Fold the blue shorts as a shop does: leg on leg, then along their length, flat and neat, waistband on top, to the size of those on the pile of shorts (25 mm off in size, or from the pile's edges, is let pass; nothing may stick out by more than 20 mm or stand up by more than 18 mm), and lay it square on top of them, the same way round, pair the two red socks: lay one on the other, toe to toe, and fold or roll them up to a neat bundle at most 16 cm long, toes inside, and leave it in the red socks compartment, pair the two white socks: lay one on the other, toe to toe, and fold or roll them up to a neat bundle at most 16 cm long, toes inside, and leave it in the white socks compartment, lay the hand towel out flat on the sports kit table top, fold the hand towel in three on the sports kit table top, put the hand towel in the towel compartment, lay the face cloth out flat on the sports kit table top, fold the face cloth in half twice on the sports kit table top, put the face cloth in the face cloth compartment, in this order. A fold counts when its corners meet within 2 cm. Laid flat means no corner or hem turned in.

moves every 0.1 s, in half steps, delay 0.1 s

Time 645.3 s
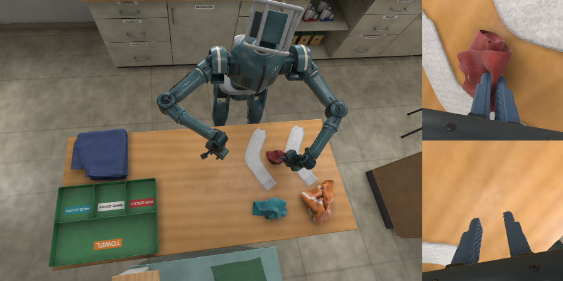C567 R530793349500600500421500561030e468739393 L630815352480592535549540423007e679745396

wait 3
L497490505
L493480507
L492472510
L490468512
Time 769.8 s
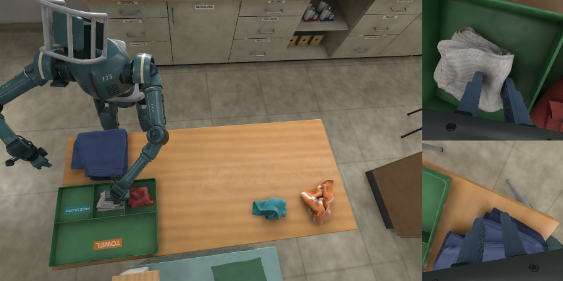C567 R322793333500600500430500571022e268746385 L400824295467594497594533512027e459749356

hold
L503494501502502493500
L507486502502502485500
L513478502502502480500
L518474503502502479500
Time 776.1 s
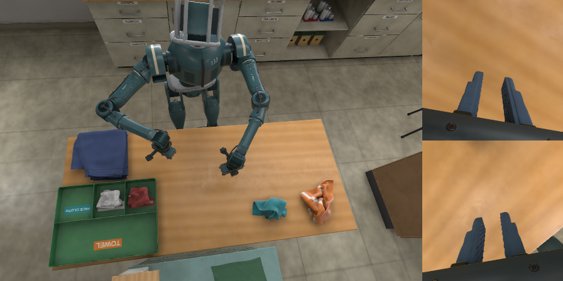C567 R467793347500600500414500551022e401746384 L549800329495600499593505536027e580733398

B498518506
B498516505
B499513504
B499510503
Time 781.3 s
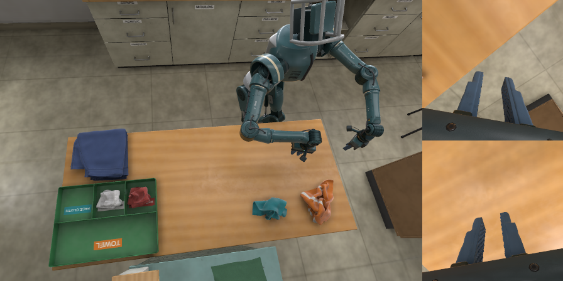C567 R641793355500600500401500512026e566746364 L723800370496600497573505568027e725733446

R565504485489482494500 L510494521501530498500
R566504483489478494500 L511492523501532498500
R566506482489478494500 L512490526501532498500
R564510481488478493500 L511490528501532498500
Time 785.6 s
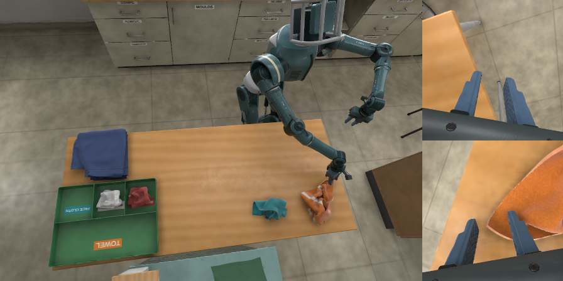C567 R708828325528588463420500440040e628759378 L731793405501600500592499460031e748725477

hold
hold
R501500498
R501504498
R503506499
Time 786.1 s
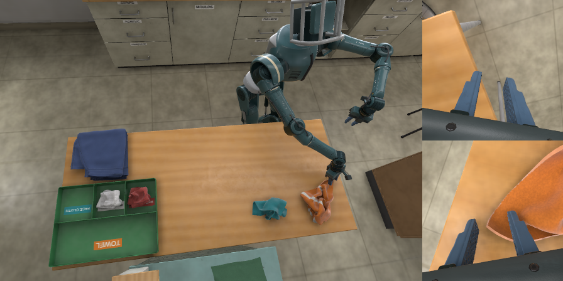C567 R708828325528588463420500440040e628759378 L731793405501600500592499460031e748725477

R503506499
R501504498
R501506496
hold
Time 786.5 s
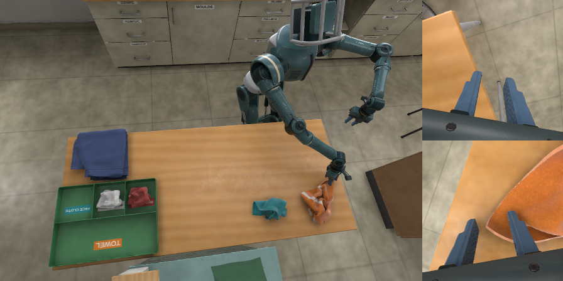C567 R708829325528588463420500440040e630760380 L731793405501600500592499461031e748725477

R501506498
hold
R500506500
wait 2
R498506499503500499460
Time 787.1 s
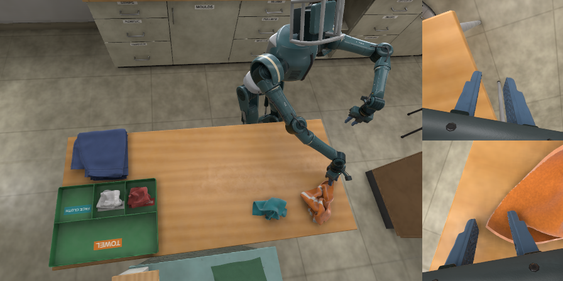C567 R709829324528588462420500440040e631760381 L731793405501600500592499460031e748725477

R495506496
R493506495
R493506495
R492506497
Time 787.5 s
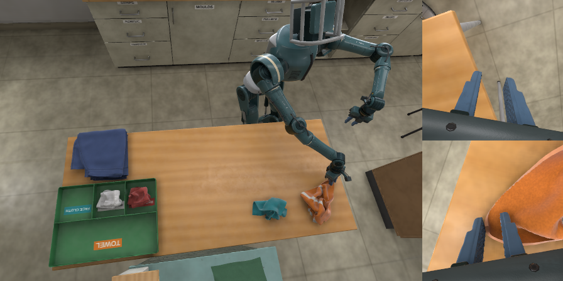C567 R708829323528588463420500440017e630760380 L731793405501600500592499460031e748725477

R492508497
hold
R495508496
hold
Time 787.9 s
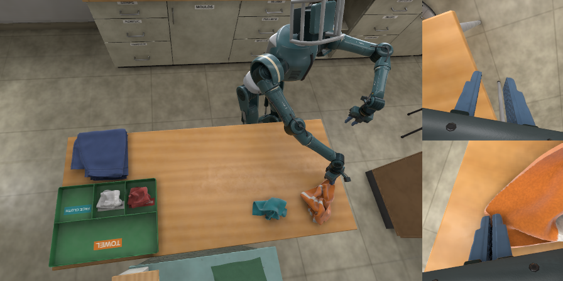C567 R707829323529588463420501440003e629760379 L731793405501600500592499461031e749725477

hold
hold
R494508498499500502500
hold
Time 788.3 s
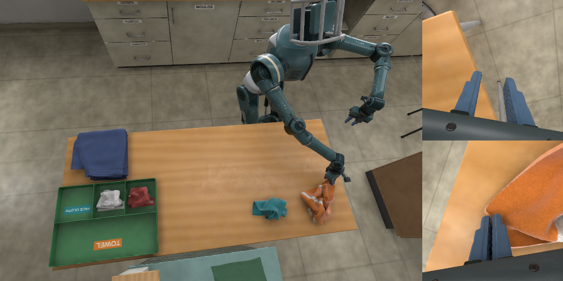C567 R707829323529588463420501440003e629760379 L731793405501600500592499461031e748725477

hold
R497486508
R494470517
R495458532502502501500
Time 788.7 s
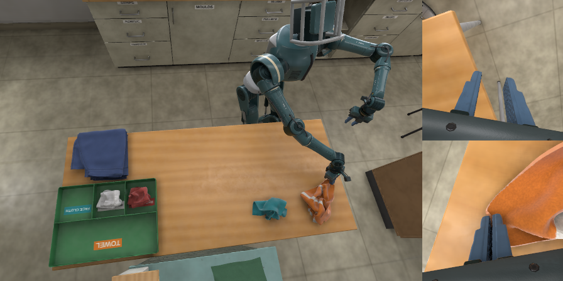C567 R707827324528588463420500440003e628760378 L731793405501600500592499460031e748725477

R494456547504506501500
R491460559508510503500
R486468563512514502500
R478478566516518504500
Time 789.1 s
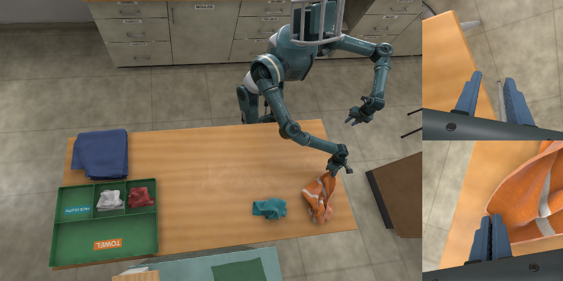C567 R705819334526590464417501444003e620756372 L731793405501600500592499460031e748725477

R475484570516518502500
R473486575516518502500
R470486576516518502500
R469486574516520504500
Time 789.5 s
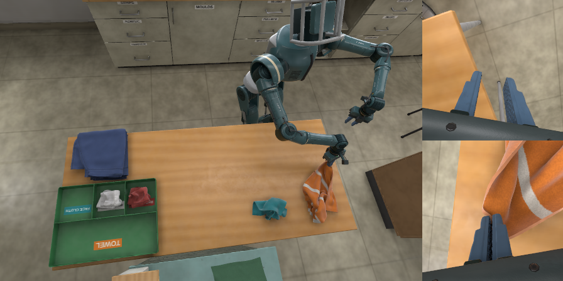C567 R700815349521594472411506455003e614755369 L731793405501600500592499461031e748725477

R468488569516520504500
R463488565516522504500
R457490565515522505500e480512497
R451490563515522505500
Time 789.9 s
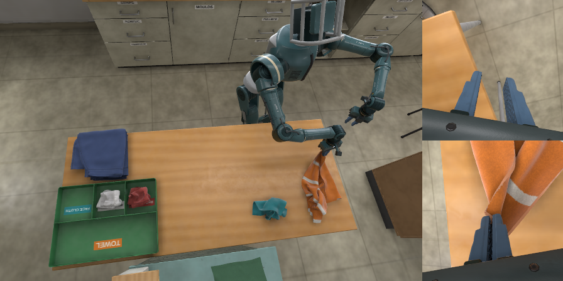C567 R692812363515597479405508470003e610755368 L731793405501600500592499461031e749725477

R450490561515524505500
R448490555515524505500
R447490553515524505500
R446494548513524505500
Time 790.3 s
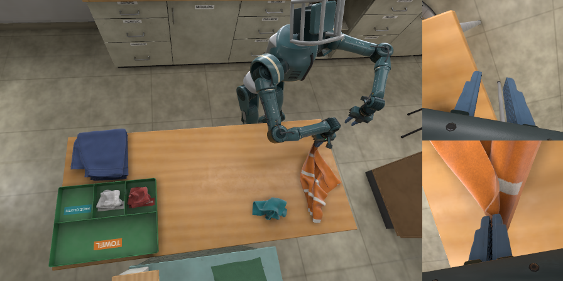C567 R682810376509599487401507487003e604758367 L731793405501600500592499460031e748725477

R446498544511524504500
R443500541511524504500
R437500539509526505500
R432502535507526505500
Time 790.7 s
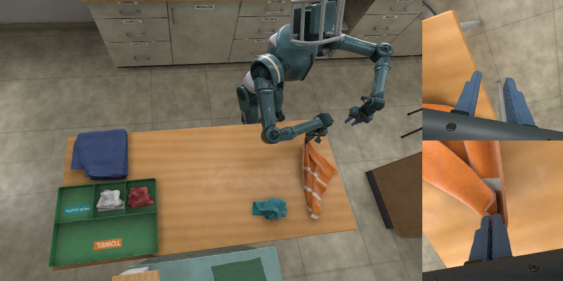C567 R670809385505600494400505506003e597760366 L731793405501600500592499460031e749725477

R429504532507526505500
R433502527507524505500
R439500522507520505500
R450500516505516504500
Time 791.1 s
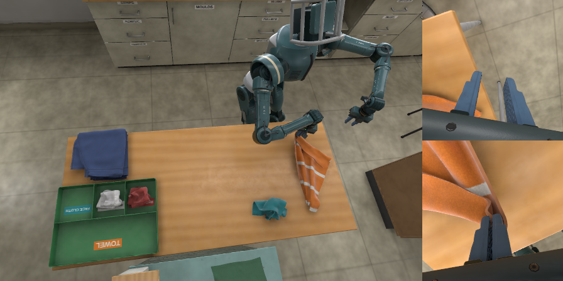C567 R656809392501600498403502524003e586761366 L731793405501600500592499460031e749725477

R462502512504514501500
R479500505
R493500502
R500500500501500503500
